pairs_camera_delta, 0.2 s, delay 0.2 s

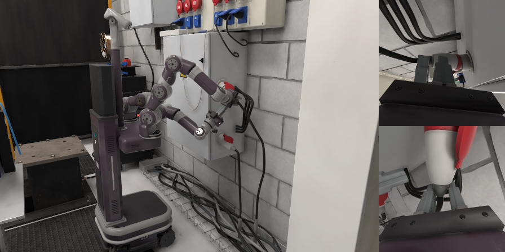R 277 -146 1590, 58 7 81, 44 -87 -24, 31. L 213 -112 1625, 68 -70 23, -69 -52 50, 0. Camera 1271, -2 -96 -28

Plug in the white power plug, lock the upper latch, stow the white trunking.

R: position x=-1 y=-8 z=-3 rotation rx=-1.1 ry=-0.1 rz=-1.1 grip=-10 | L: position x=-1 y=+0 z=+0 grip=+1
